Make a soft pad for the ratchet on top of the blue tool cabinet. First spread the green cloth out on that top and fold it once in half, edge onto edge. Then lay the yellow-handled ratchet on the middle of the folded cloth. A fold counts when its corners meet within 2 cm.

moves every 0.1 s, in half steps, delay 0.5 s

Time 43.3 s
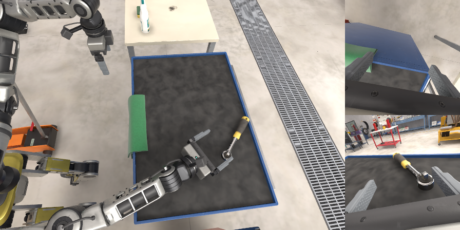C563 R551654302580518557558500418110e440643242 L446633375500600500488500599110e376594385

R498500505
R498498505500498500500
R496498509
hold
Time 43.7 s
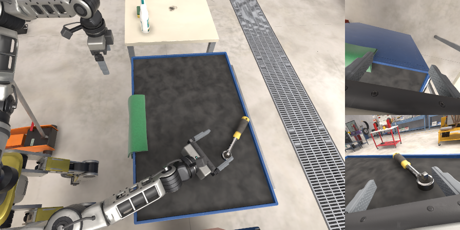C563 R551654302580518557558500418110e440643242 L446633375500600500488500599110e376594385

hold
hold
R500500500500500500488
hold
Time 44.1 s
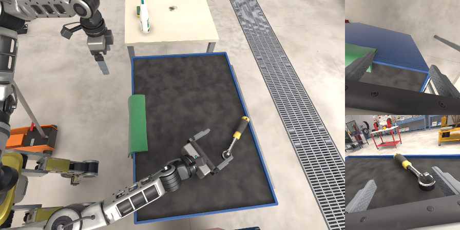C563 R550654303580518557558500419110e440643242 L445633375500600500488500599110e376594385

hold
R499502503
R499502503500500500488
hold
